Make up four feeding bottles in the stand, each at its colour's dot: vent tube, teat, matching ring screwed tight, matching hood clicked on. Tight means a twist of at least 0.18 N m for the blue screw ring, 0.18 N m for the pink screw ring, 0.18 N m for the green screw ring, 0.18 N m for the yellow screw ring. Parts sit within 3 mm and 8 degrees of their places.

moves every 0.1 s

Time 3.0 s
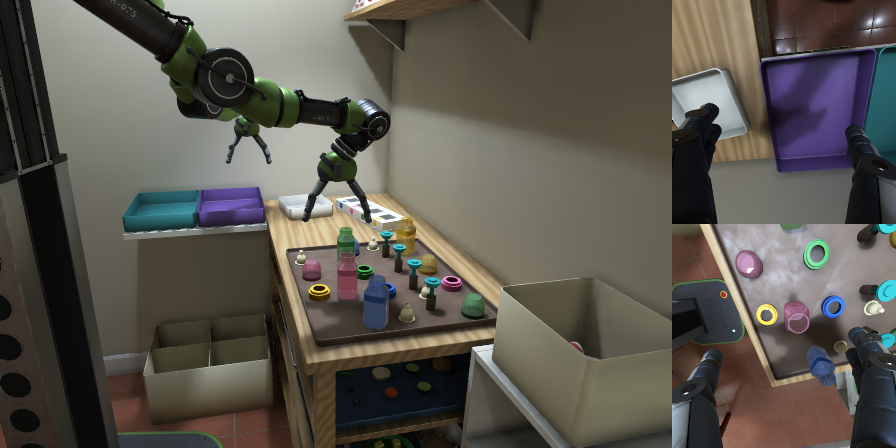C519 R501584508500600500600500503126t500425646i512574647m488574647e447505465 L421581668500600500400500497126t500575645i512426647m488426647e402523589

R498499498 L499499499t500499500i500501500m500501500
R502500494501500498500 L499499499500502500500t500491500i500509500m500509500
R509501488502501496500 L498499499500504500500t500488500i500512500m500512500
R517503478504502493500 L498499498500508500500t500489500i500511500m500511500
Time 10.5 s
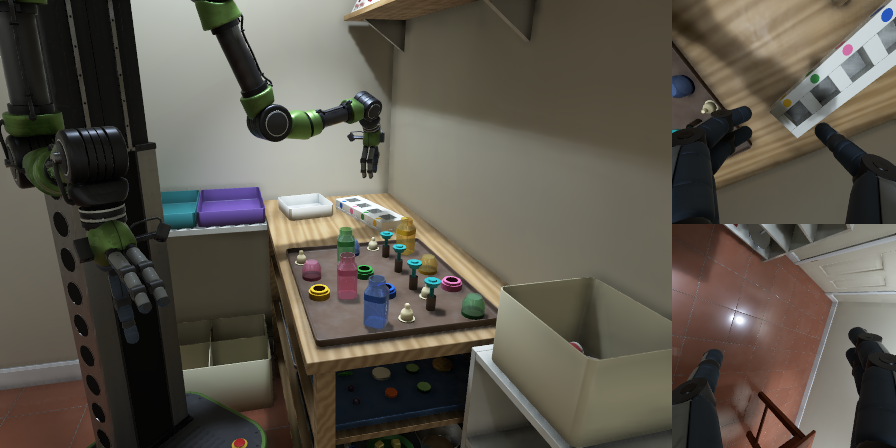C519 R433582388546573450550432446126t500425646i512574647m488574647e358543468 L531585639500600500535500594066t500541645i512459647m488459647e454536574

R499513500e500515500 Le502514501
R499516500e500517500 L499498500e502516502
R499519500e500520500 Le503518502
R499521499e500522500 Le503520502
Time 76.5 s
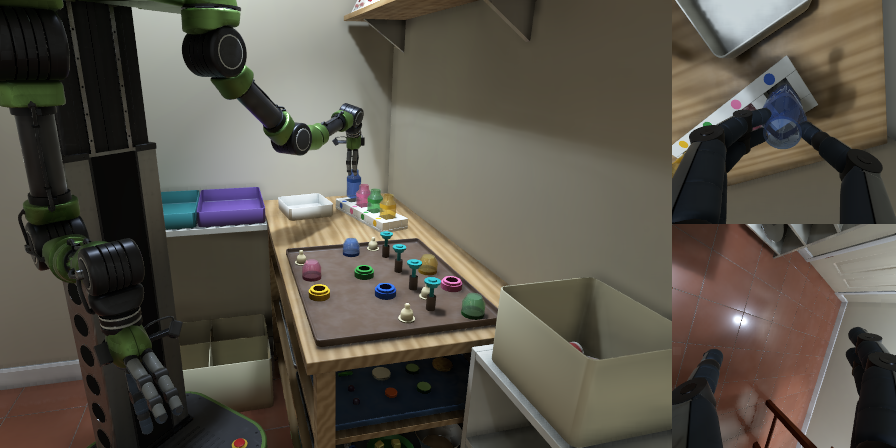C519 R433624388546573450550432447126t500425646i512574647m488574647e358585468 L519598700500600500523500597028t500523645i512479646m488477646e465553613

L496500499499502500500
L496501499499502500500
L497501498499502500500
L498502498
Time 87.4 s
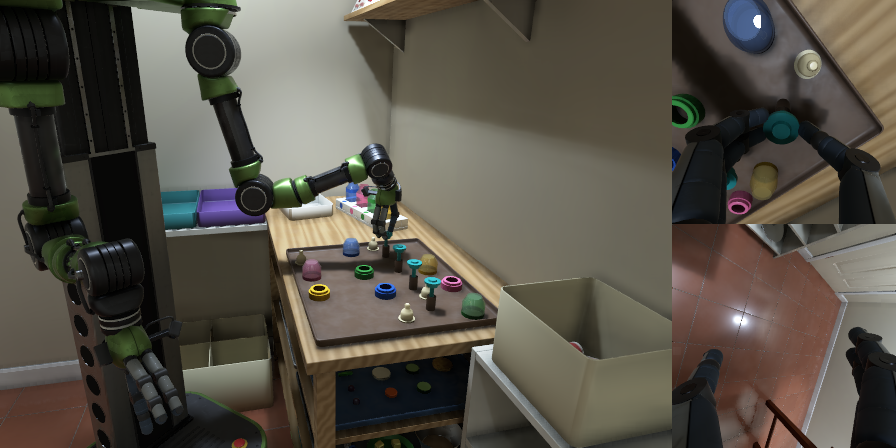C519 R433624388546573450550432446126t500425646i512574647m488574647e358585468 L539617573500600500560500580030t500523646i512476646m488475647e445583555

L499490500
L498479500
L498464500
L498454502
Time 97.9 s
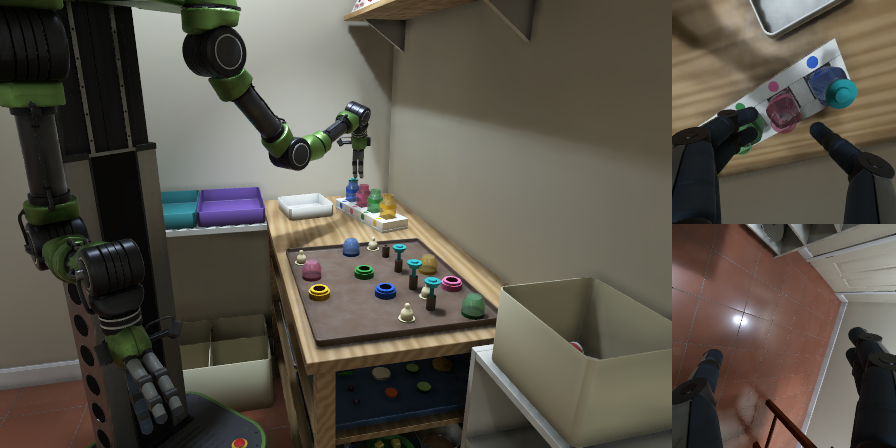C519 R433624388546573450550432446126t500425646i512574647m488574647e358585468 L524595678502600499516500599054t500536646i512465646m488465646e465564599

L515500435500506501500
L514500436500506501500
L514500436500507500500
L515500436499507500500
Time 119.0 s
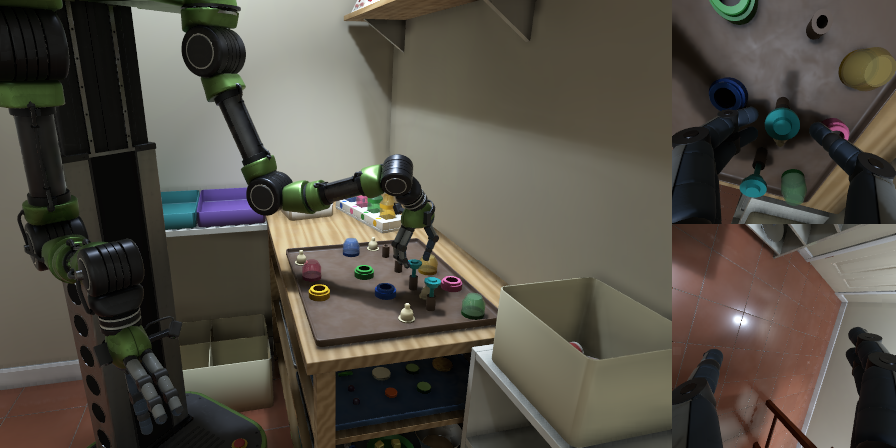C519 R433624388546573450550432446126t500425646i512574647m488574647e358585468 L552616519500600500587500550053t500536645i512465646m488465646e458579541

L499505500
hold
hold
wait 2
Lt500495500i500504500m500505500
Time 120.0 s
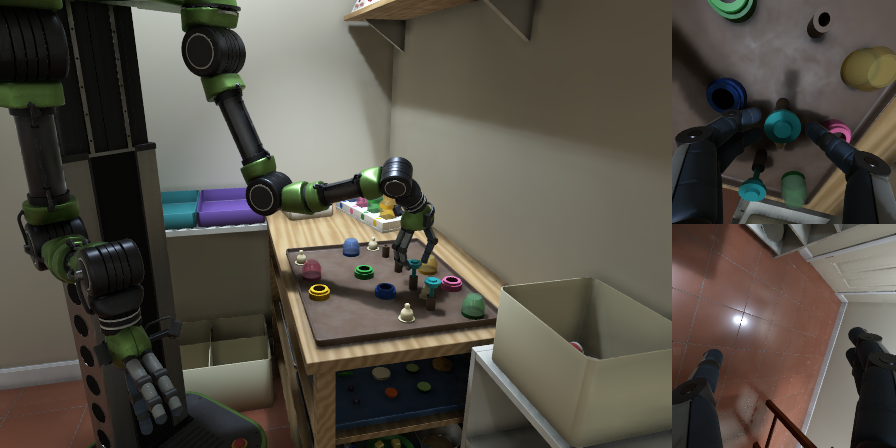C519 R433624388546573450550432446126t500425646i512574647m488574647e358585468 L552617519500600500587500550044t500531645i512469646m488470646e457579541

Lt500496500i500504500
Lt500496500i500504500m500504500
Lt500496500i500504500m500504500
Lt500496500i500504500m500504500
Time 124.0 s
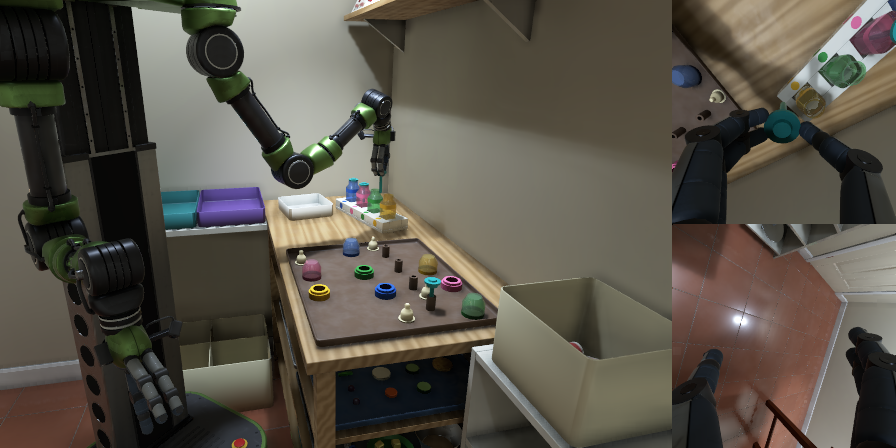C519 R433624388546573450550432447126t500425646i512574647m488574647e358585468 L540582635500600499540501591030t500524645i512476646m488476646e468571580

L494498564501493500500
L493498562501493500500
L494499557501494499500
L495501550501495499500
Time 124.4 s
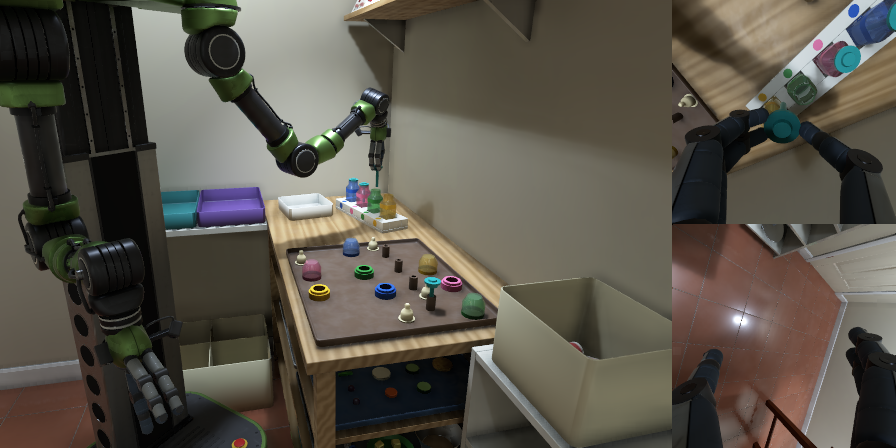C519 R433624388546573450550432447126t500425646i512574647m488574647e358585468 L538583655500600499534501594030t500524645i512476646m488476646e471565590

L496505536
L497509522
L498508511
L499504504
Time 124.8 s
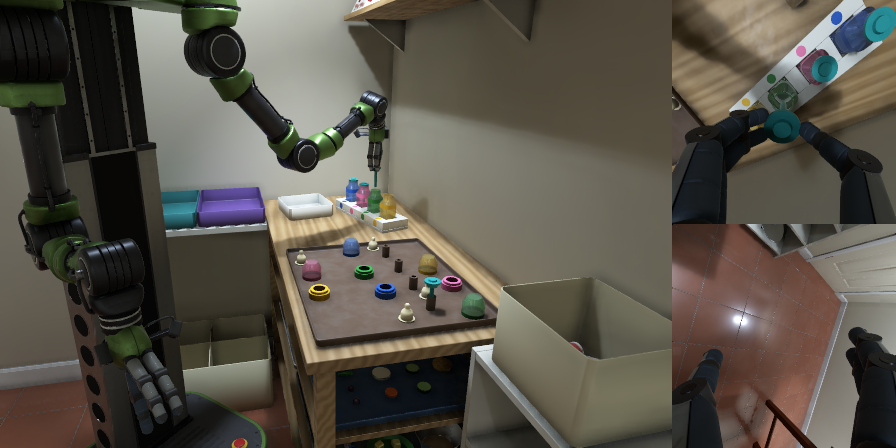C519 R433624388546573450550432447126t500425646i512574647m488574647e358585468 L538585663500600500532500595030t500524645i512476646m488476646e471562595

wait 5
L498499499
hold
hold
hold
hold
L499501499
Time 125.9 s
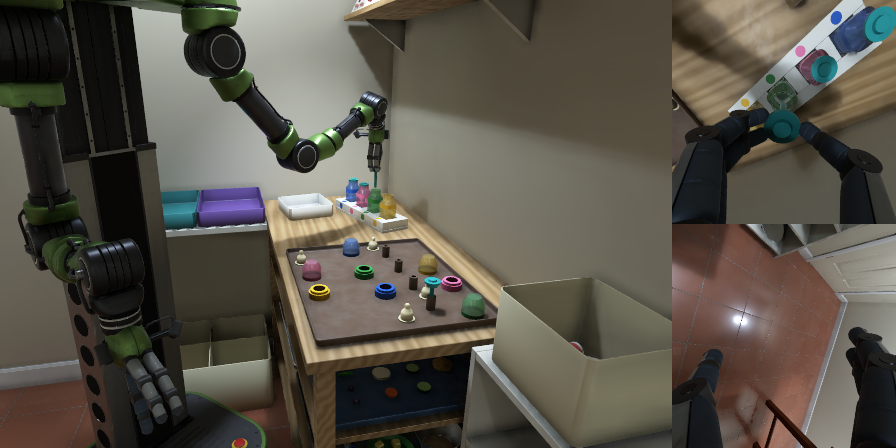C519 R433624388546573450550432447126t500425646i512574647m488574647e358585468 L538586663500600500532500595030t500524645i512476646m488476646e471563594

L499502498
L500504498499500500500
L499505498
L499506498
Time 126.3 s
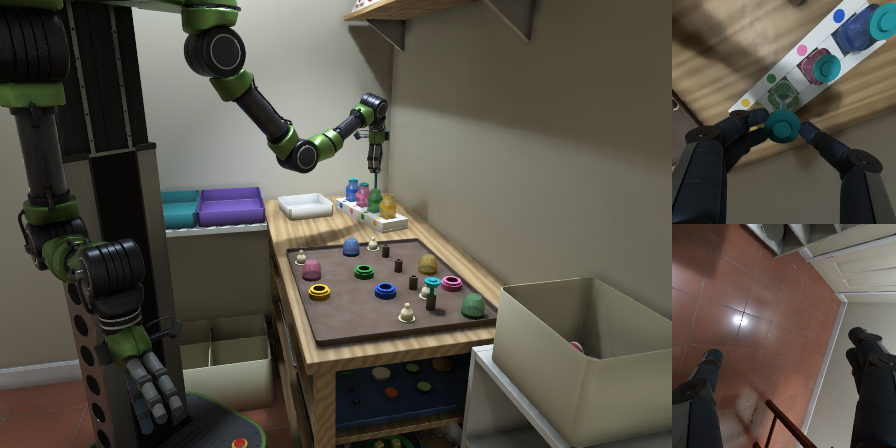C519 R433624388546573450550432447126t500425646i512574647m488574647e358585468 L538587662500600499532501595030t500524645i512476646m488476646e471563594

L498506499
L498506499
L498506500
L498506500
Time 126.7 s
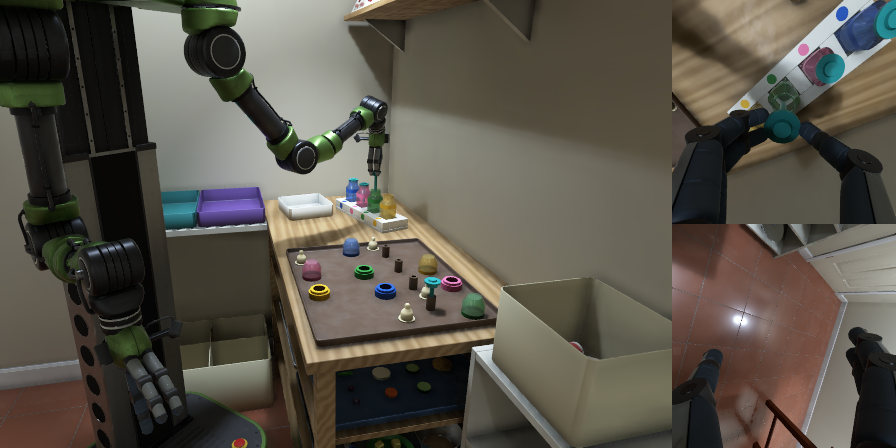C519 R433624388546573450550432447126t500425646i512574647m488574647e358585468 L538589662500600499532501595030t500524645i512476646m488476646e470564594

L499506499
L499507499
L499507499
L499506499
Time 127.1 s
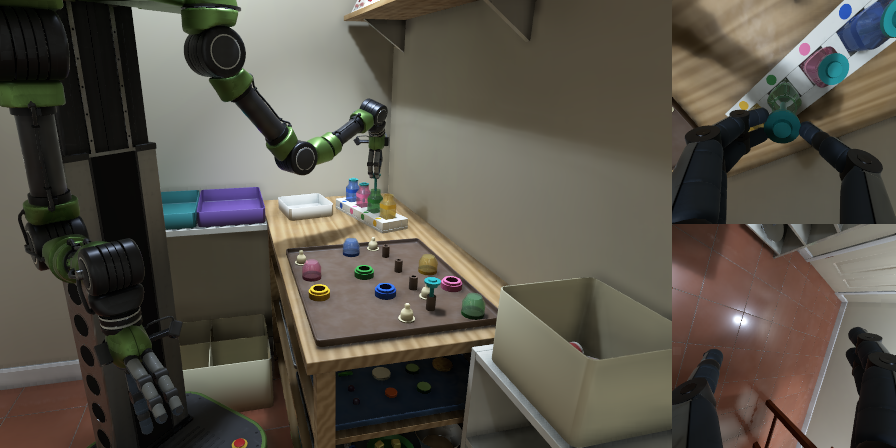C519 R433624388546573450550432447126t500425646i512574647m488574647e358585468 L538592662500600499532501595030t500524645i512476646m488476646e470564593

L499506500
L499506500
L499506500
L499505500
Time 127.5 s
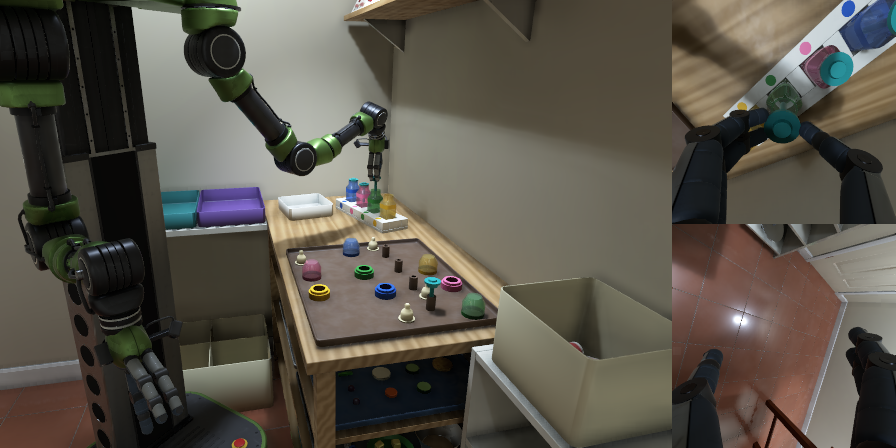C519 R433624388546573450550432447126t500425646i512574647m488574647e358585468 L538595662500600499532501595030t500524645i512476646m488476646e470565593

L499505499
L499506499
L498506500
L498507500
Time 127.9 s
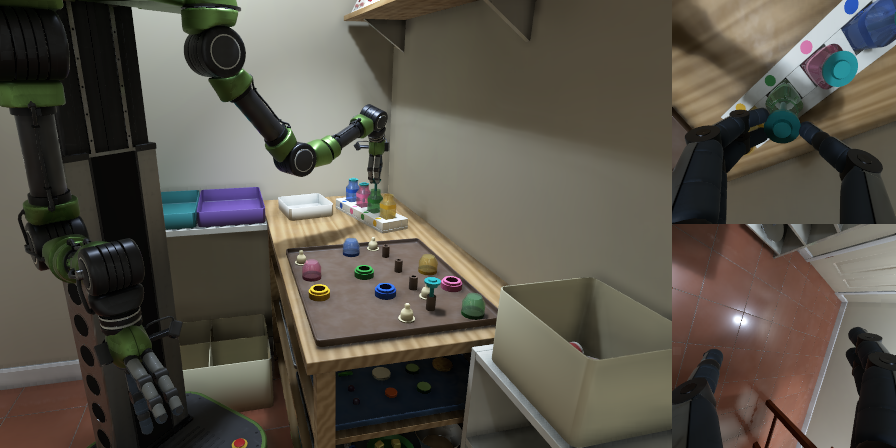C519 R433624388546573450550432447126t500425646i512574647m488574647e358585468 L538597662500600499532501595030t500524645i512476646m488476646e469565592

L498506501
L499506500
L499506500
L499506500
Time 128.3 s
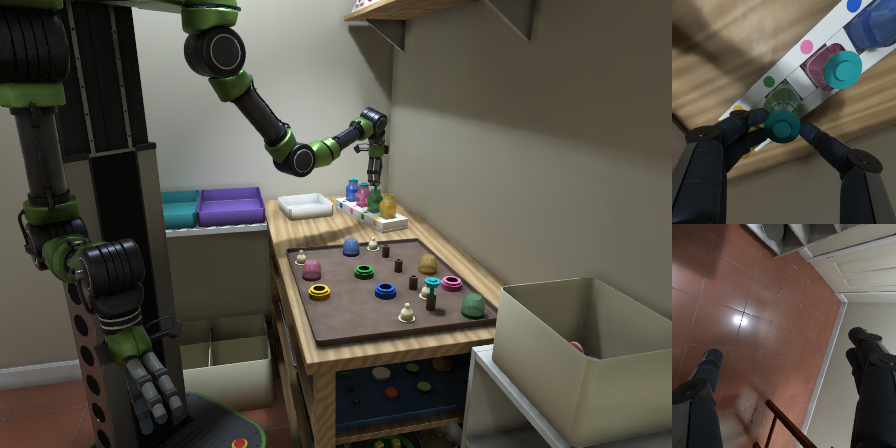C519 R433624388546573450550432447126t500425646i512574647m488574647e358585468 L538599662500600499532501595030t500524645i512476646m488476646e469565592

L499507500
L498507500
L498506500
L499506500
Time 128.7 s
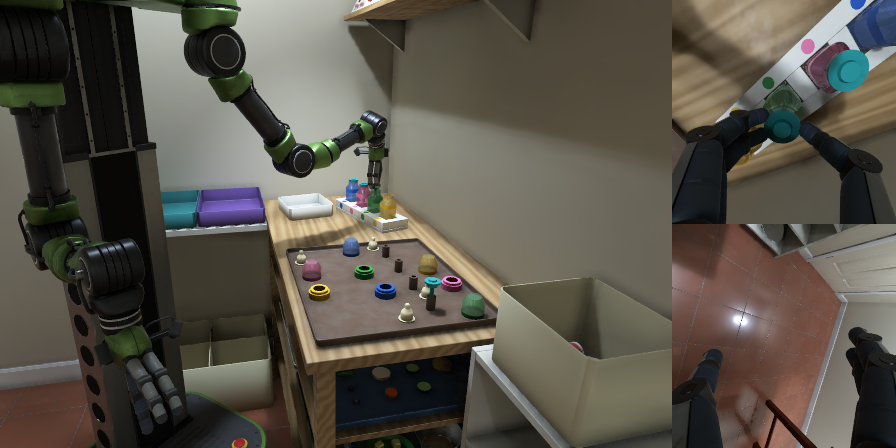C519 R433624388546573450550432447126t500425646i512574647m488574647e358585468 L538602662500600499532501595030t500524645i512476646m488476646e468566592

L499505500
L499505500
L499504500
L499503500
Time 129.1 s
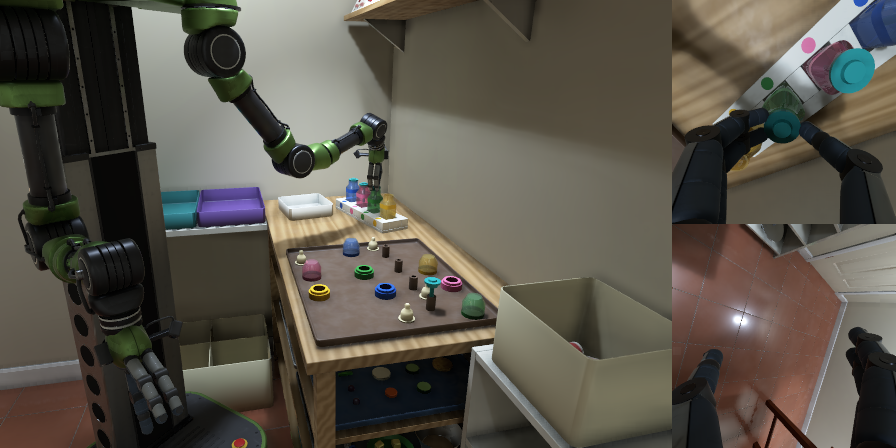C519 R433624388546573450550432447126t500425646i512574647m488574647e358585468 L538604663500600499532501595030t500524645i512476646m488476646e468566592

L498502499
L498502499
hold
L499501500
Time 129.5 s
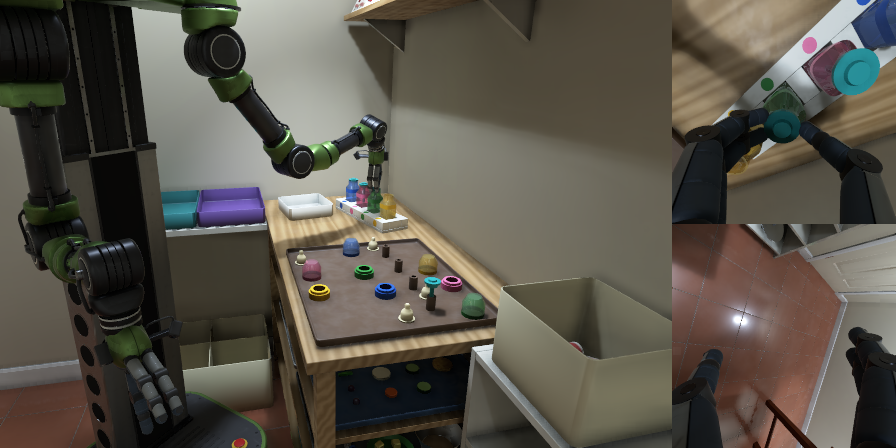C519 R433624388546573450550432447126t500425646i512574647m488574647e358585468 L538605662500600499532501595030t500524645i512476646m488476646e468566591

hold
L499500500
hold
L499501499
hold
L499502499
L499499500
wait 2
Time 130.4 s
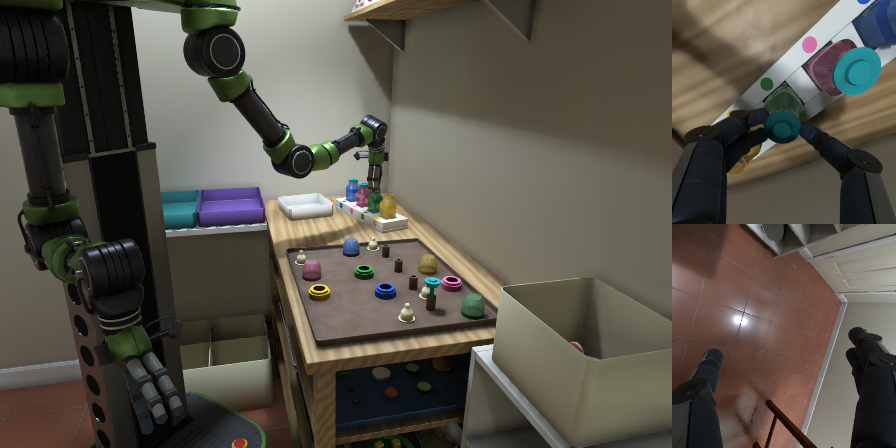C519 R433624388546573450550432447126t500425646i512574647m488574647e358585468 L538605662500600499532501595030t500524645i512476646m488477646e468566591

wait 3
Lt500496499i500504499m500503499
Lt500499500i500501500m500501500
Lt500502500i500498500m500498500
Lt500503500i500497500m500497500
Lt500504500i500496500m500496500
Lt500509500i500492500m500492500
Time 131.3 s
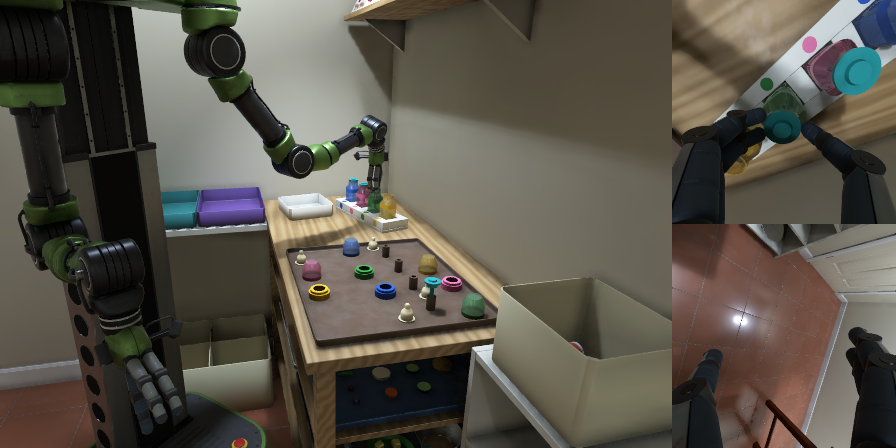C519 R433624388546573450550432447126t500425646i512574647m488574647e358585468 L538606662500600499532501595038t500528645i512473646m488473646e468566591

Lt500509500i500492500m500492500
Lm500493500
hold
hold
L499493499
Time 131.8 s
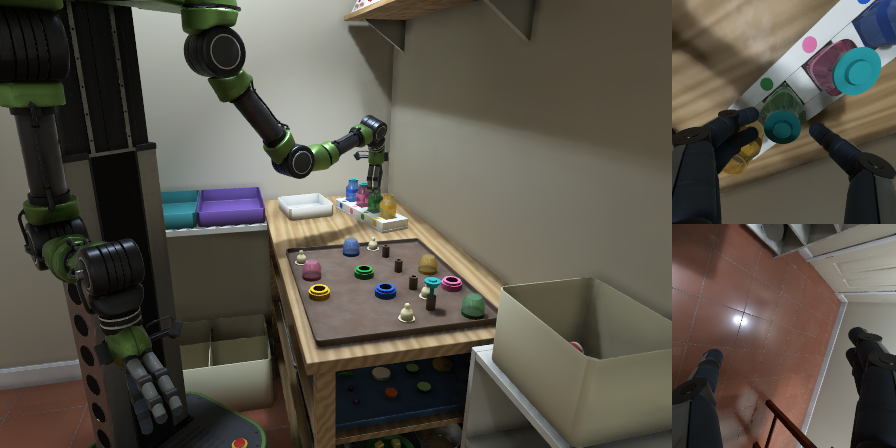C519 R433624388546573450550432447126t500425646i512574647m488574647e358585468 L538605662500600499532501595052t500535645i512466646m488466646e468566591

L499484499
L502475493
L505471482500502500500
L509474466500504500500
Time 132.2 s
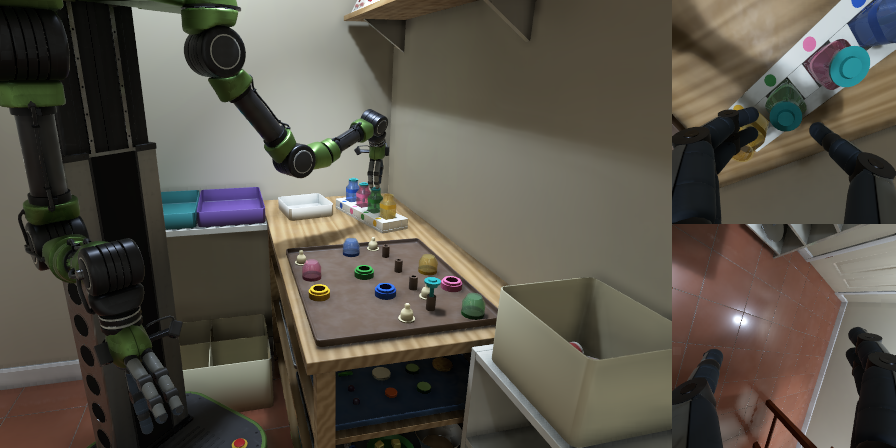C519 R433624388546573450550432447126t500425646i512574647m488574647e358585468 L539600661500600499532501595053t500536645i512466646m488465646e469566591

L511484450500506500500
L513493440500507500500
L514500435499508500500
L514501434499508500500
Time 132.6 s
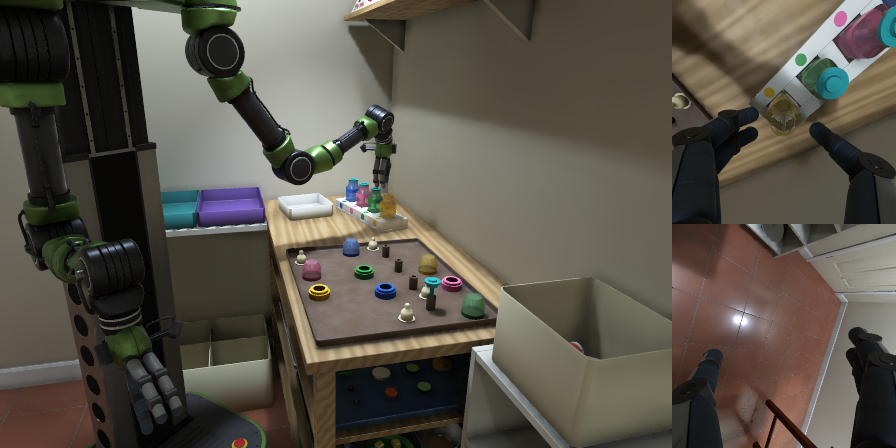C519 R433624388546573450550432446126t500425646i512574647m488574647e358585468 L543595642500600500539500592053t500536645i512466646m488465646e468570583

L513502434499509500500
L512501433500509500500
L511501433500509500500
L510502433500509500500
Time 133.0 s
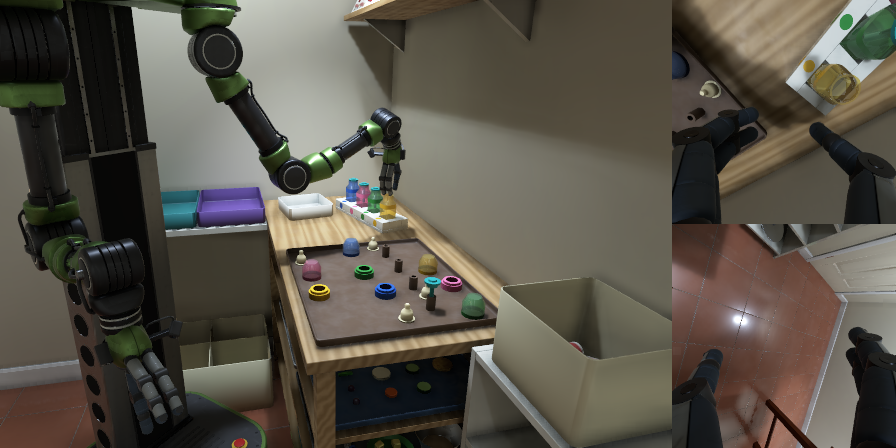C519 R433624388546573450550432447126t500425646i512574647m488574647e358585468 L548596620500600500549500587053t500536645i512466646m488465646e466574573

L509503434499510500500
L507503434499510500500
L505502433499511500500
L503502432500511500500
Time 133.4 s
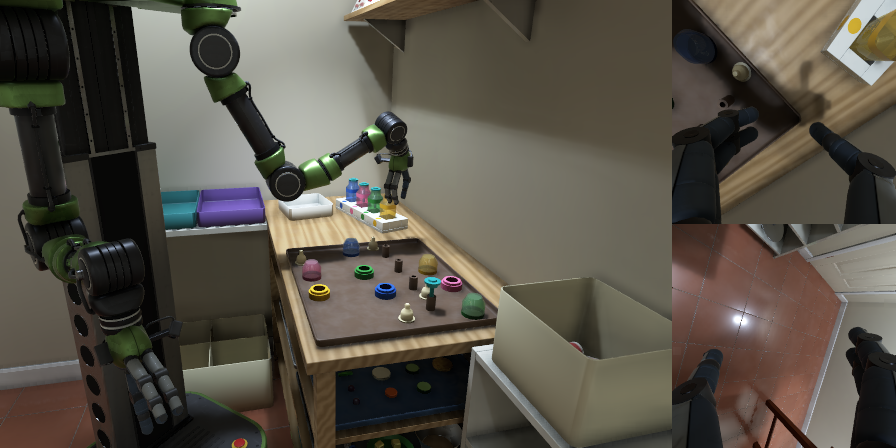C519 R433624388546573450550432447126t500425646i512574647m488574647e358585468 L551598598500600500558500581053t500536645i512466646m488465646e464576564

L503502432500511500500
L503502432500511500500
L504503432499511500500
L504504433499511500500
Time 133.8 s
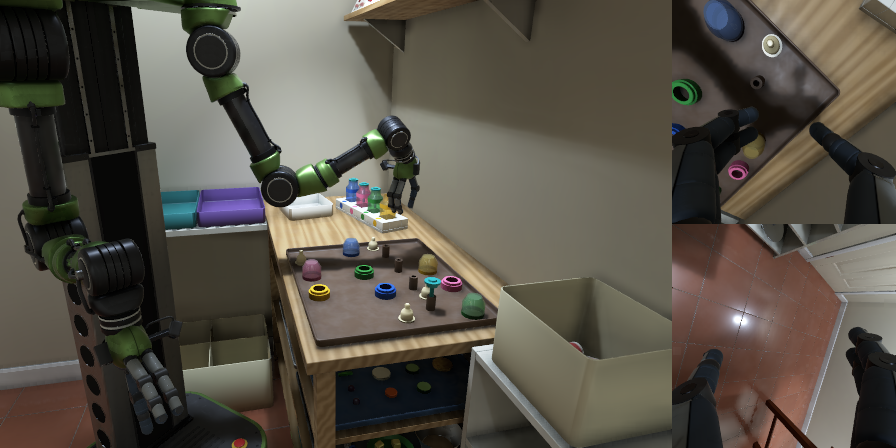C519 R433624388546573450550432446126t500425646i512574647m488574647e358585468 L552599575500600500568500573053t500536645i512466646m488465646e462578557

L505504433499511500500
L505503433499511500500
L505503432499511500500
L505503432500511500500
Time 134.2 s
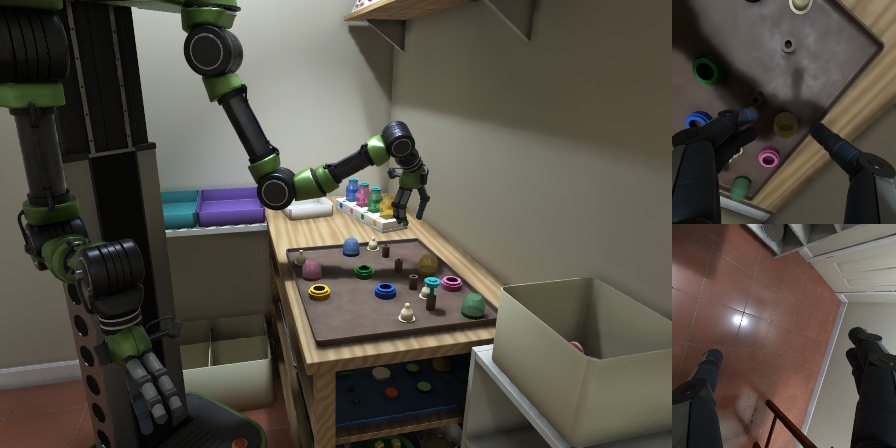C519 R433624388546573450550432446126t500425646i512574647m488574647e358585468 L554600556500600500576500565053t500536645i512466646m488465646e462578550

L505503432500511500500
L505502433500511499500
L504502433499511499500
L503502433499511500500
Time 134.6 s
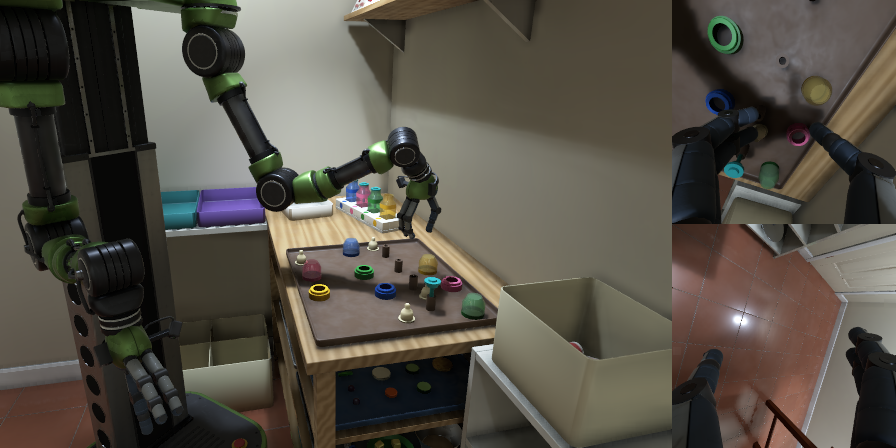C519 R433624388546573450550432446126t500425646i512574647m488574647e358585468 L556601530500600500584500554053t500536645i512466646m488465646e463576543

L503502433499510500500
L504502433500510500500
L505503434500509500500
L504506439499508500500
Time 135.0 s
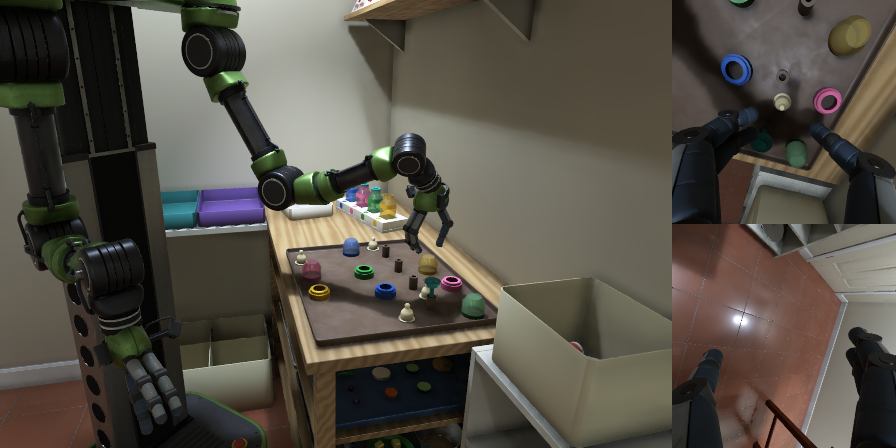C519 R433624388546573450550432446126t500425646i512574647m488574647e358585468 L557602508500600501590500543053t500536645i512466646m488465646e467573534

L503512447499507500500
L501518462499505499500
L500522478
L499519491
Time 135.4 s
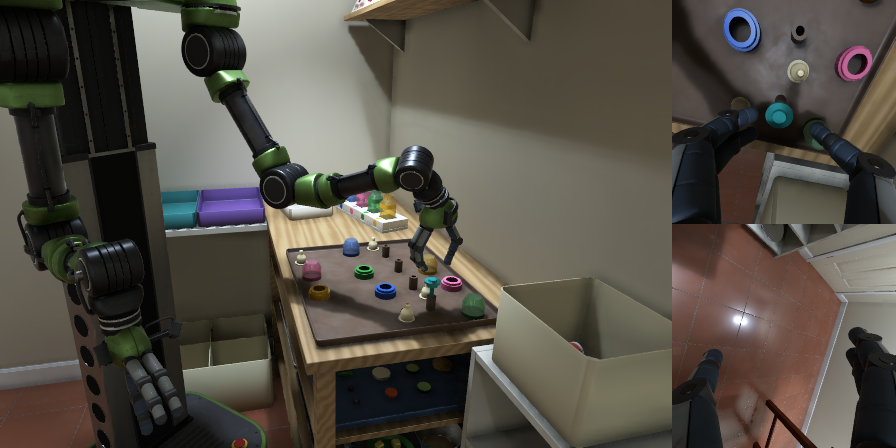C519 R433624388546573450550432446126t500425646i512574647m488574647e358585468 L558607493500600500593500538053t500536645i512466646m488465646e469570528

L499512498
L499505500
hold
hold
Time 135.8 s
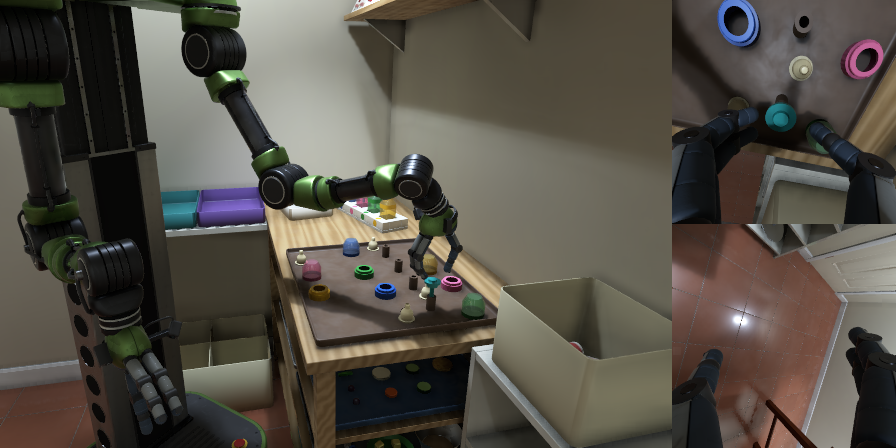C519 R433624388546573450550432446126t500425646i512574647m488574647e358585468 L558611492500600500593500537053t500536645i512466646m488465646e468571528

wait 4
L500499501
hold
hold
L498503501
L497507501
L496512501
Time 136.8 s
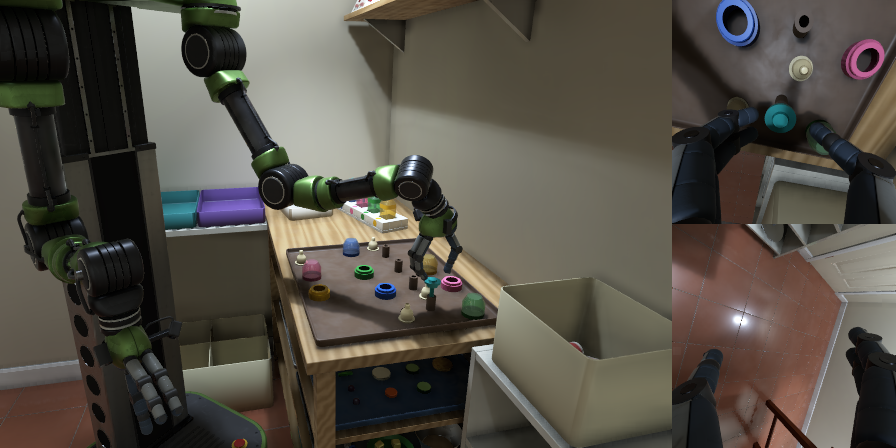C519 R433624388546573450550432446126t500425646i512574647m488574647e358585468 L558612492500600500593500537053t500536645i512466646m488465646e468571529

L497513500
L498512500
L499510501
L499506501
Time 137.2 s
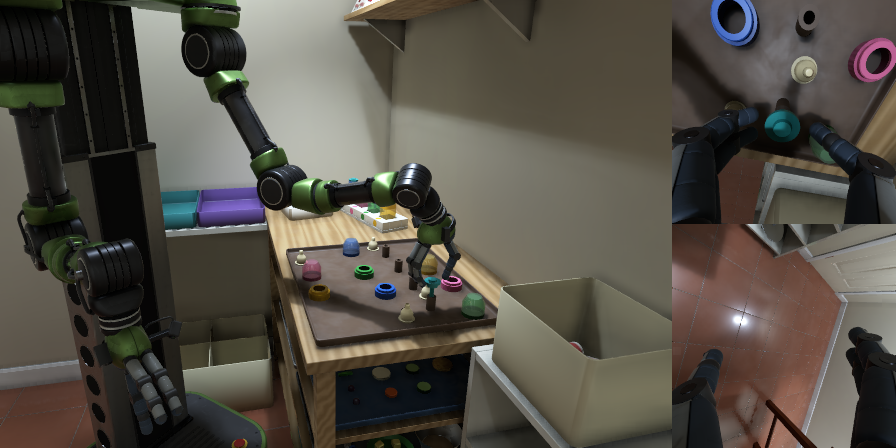C519 R433624388546573450550432446126t500425646i512574647m488574647e358585468 L557616492500600500593500537053t500536645i512466646m488465646e467572529

hold
hold
hold
Lt500496500i500504500m500504500
hold
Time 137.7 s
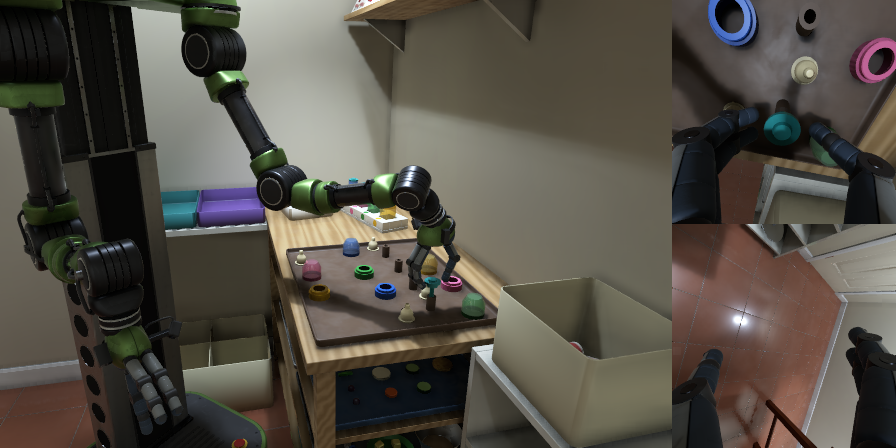C519 R433624388546573450550432446126t500425646i512574647m488574647e358585468 L557617492500600500593500537050t500534645i512467646m488467646e467572529

Lt500495500i500504500m500505500
Lt500496500i500504500m500505500
Lt500496500i500504500m500504500
Lt500496500i500504500m500504500
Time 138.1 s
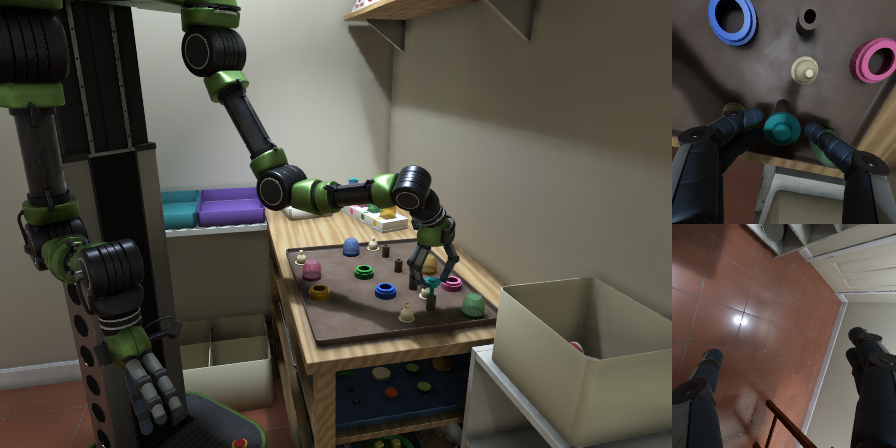C519 R433624388546573450550432446126t500425646i512574647m488574647e358585468 L557617492500600500593500537040t500529645i512472646m488472646e467572529

Lt500496500i500504500m500504500
Lt500496500i500504500m500504500
Lt500496500i500504500m500504500
Lt500496500i500504500m500504500
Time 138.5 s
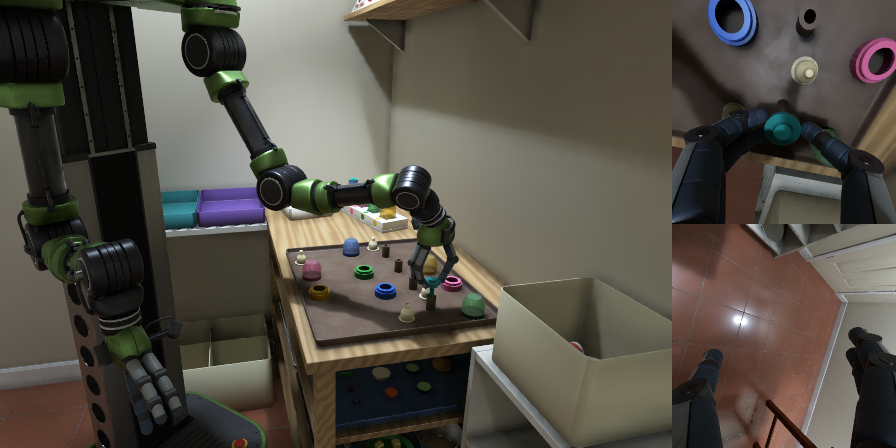C519 R433624388546573450550432446126t500425646i512574647m488574647e358585468 L557617492500600500593500537033t500525645i512476646m488475647e467572529

Lt500501500i500504500m500499500
Li500504500m500499500
Lt500497499i500501500m500502499
Lt500492498i500502499m500505499
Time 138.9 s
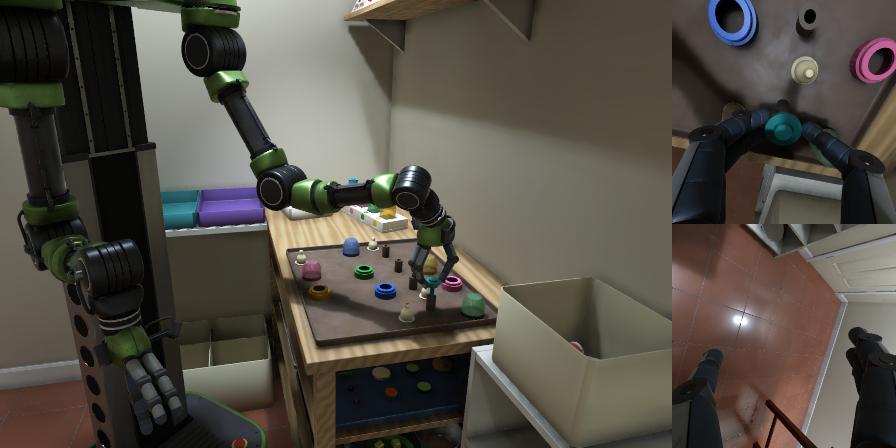C519 R433624388546573450550432446126t500425646i512574647m488574647e358585468 L557617492500600500593500537033t500527645i512478646m488474646e467572529

hold
Lt500495499
Lt500495499i500504499m500506499
L499494500t500494499i500505499
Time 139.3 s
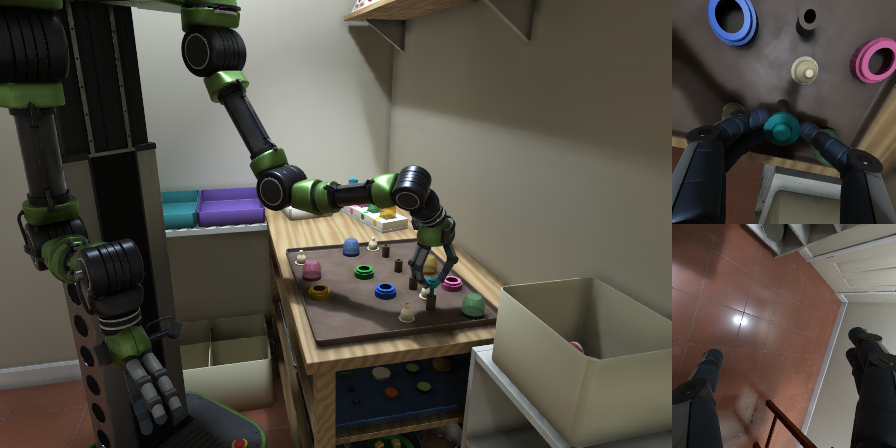C519 R433624388546573450550432446126t500425646i512574647m488574647e358585468 L557617492500600500593500537031t500524645i512477646m488475647e467572529

L499485500
L500472500m500507499
L500458501
L499451508t500493498m500507498
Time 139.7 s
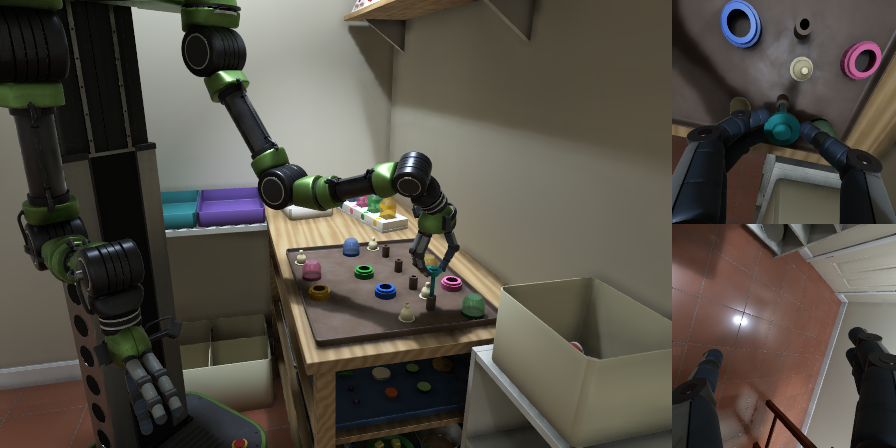C519 R433624388546573450550432446126t500425646i512574647m488574647e358585468 L558607492500600500593500537030t500524645i512478646m488475647e468571529

L496450521500498500500
L494460536500496501500t500492498i500505499m500507498
L493472549500494501500t500491498i500506499m500508498
L492484557500493501500t500491497i500506498
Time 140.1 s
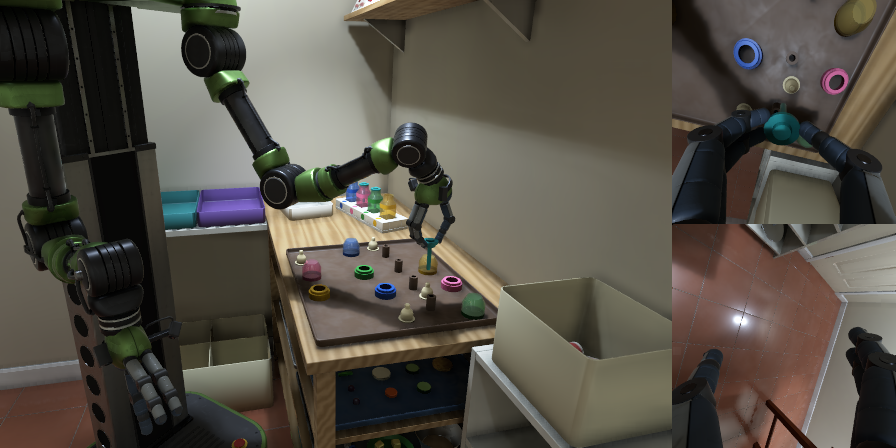C519 R433624388546573450550432446126t500425646i512574647m488574647e358585468 L556595504500600499591500542030t500524645i512478646m488475647e469571532

L492490561501492500500
L492491562501492500500
L493490561501492500500
L494489561500491500500
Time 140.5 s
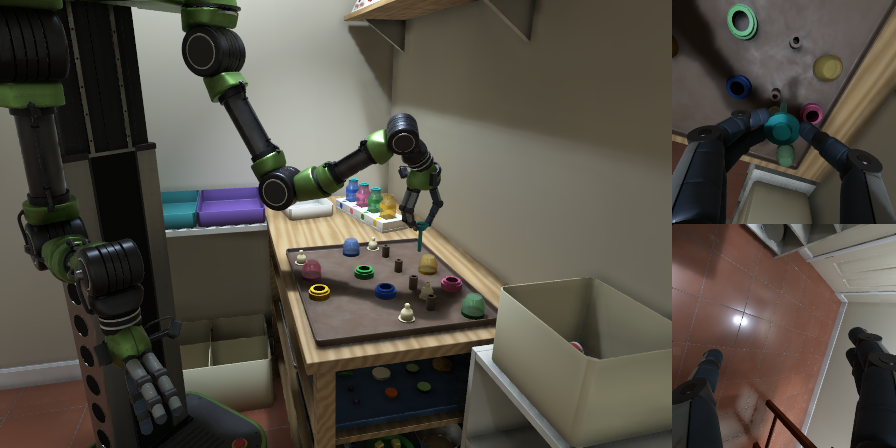C519 R433624388546573450550432446126t500425646i512574647m488574647e358585468 L554592525500600500587500550030t500523645i512478646m488475647e466575539

L494490561500490500500
L494490562500490500500
L493490562501490501500
L493490562501490500500
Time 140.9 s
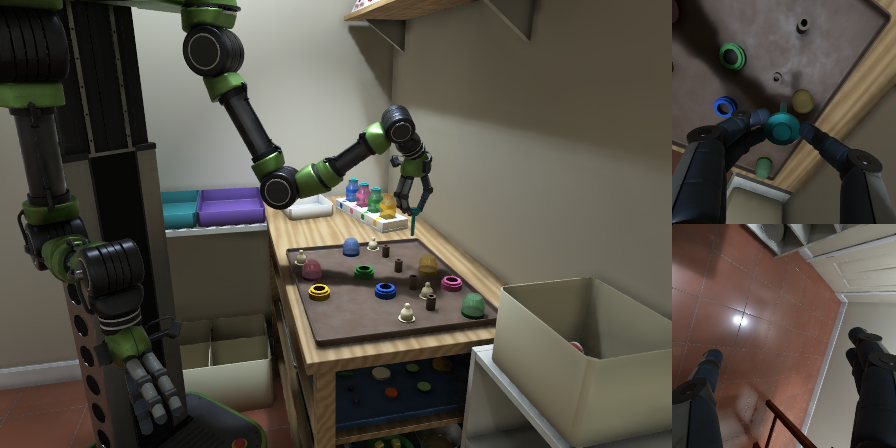C519 R433624388546573450550432446126t500425646i512574647m488574647e358585468 L553589545500600499580500559030t500523645i512478646m488475647e465576547

L492490563501490500500
L491489563501490500500
L492489562500490500500
L492490562500490500500
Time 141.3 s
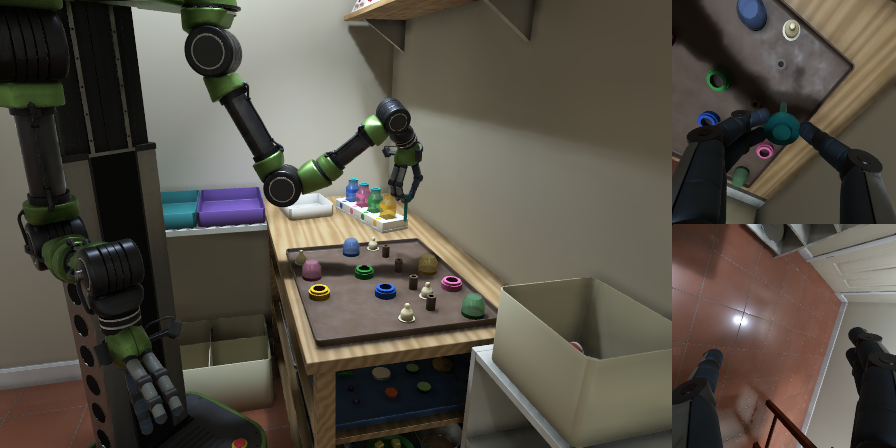C519 R433624388546573450550432446126t500425646i512574647m488574647e358585468 L551585566500600499573500568030t500523645i512478646m488475647e465576553

L493491562500490500500
L494493563501490500500
L495494563501490500500
L496495564501490500500
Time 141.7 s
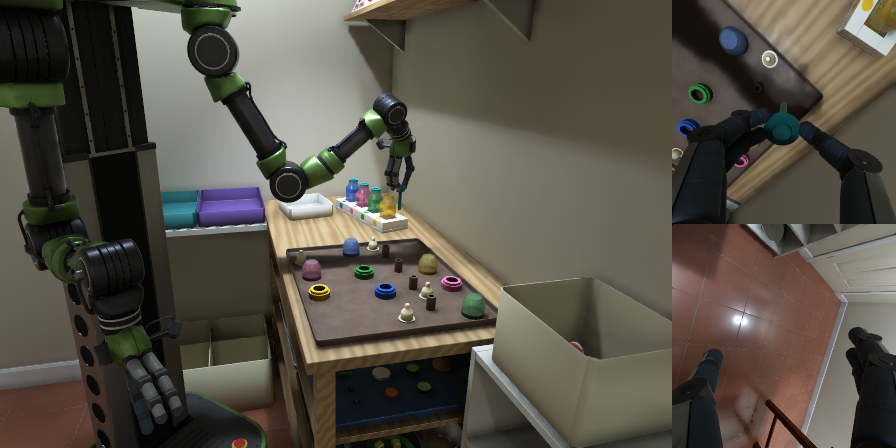C519 R433624388546573450550432446126t500425646i512574647m488574647e358585468 L549583587500600500565500576030t500523645i512478646m488475647e467575561

L496496565501490500500
L495497565501490500500
L495498564500491500500
L495499563500491500500
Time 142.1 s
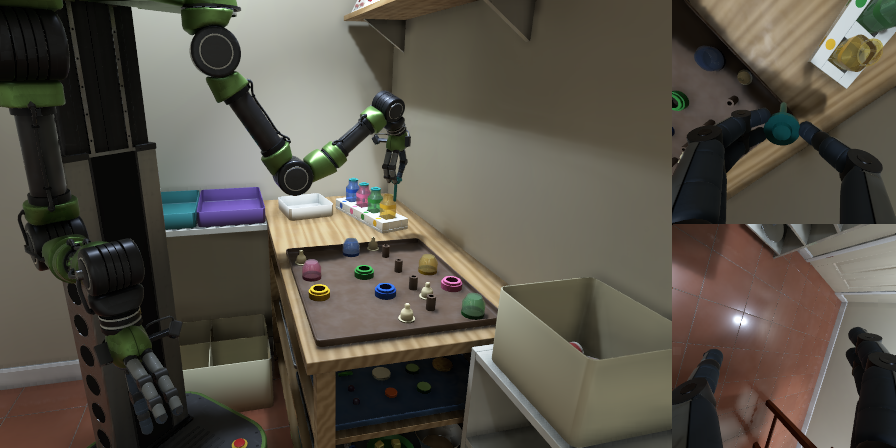C519 R433624388546573450550432447126t500425646i512574647m488574647e358585468 L548583609500600499556501583030t500523645i512478646m488475647e469573569

L496499562500492500500
L496499562501492500500
L497497562501493499500
L496498558501493499500
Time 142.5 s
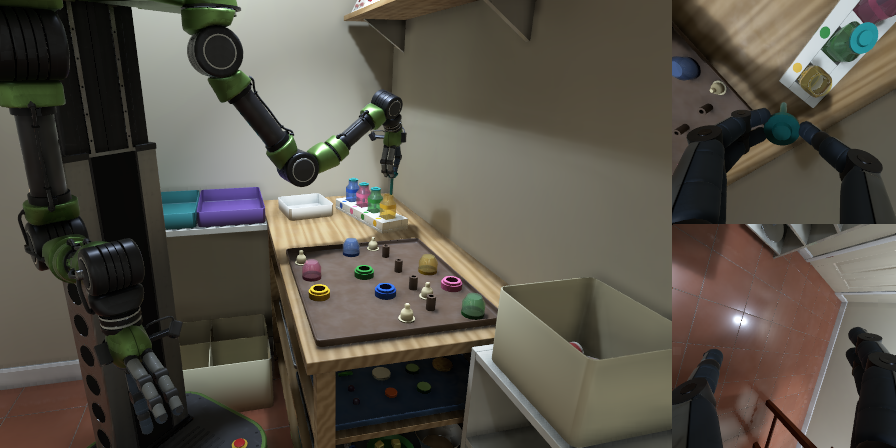C519 R433624388546573450550432447126t500425646i512574647m488574647e358585468 L548583630500600499548501588030t500523645i512478646m488475647e472569578

L496498553501494499500t500492498m500509497
L497502542501495500500
L498508528
L499510515
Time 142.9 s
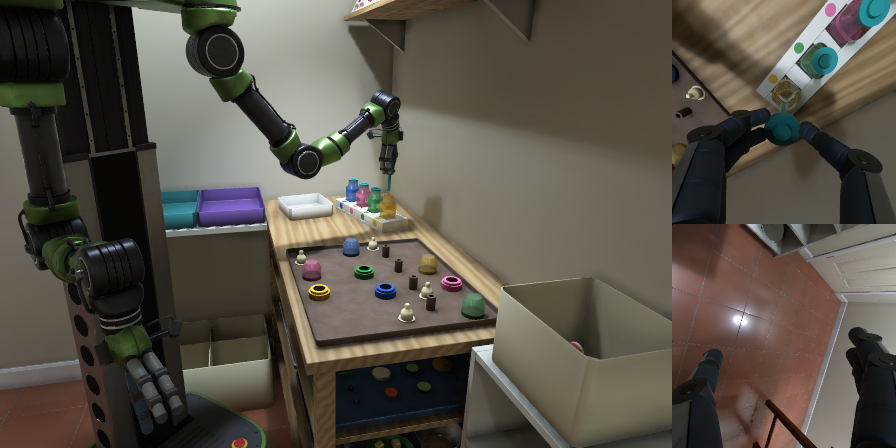C519 R433624388546573450550432447126t500425646i512574647m488574647e358585468 L548584643499600500543501590030t500524645i512478646m488476646e474565585

hold
L499502502
hold
L498499500
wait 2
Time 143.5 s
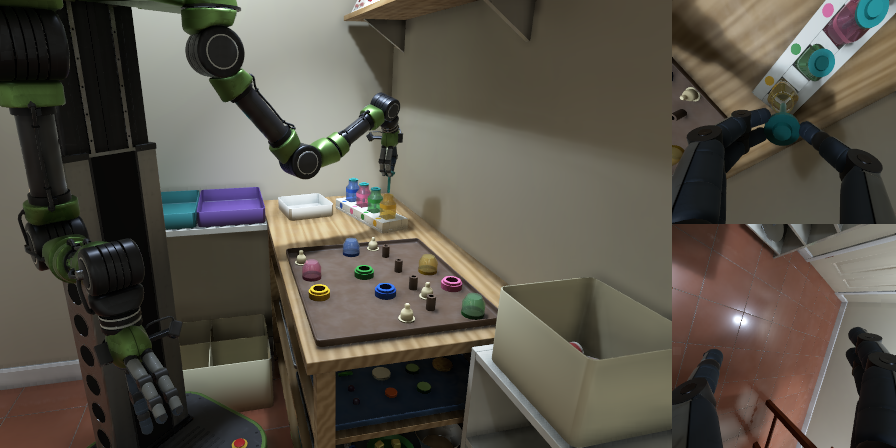C519 R433624388546573450550432447126t500425646i512574647m488574647e358585468 L548586644500600500543500590030t500524645i512478646m488476646e474565586

hold
hold
L498499498
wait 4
L499500501
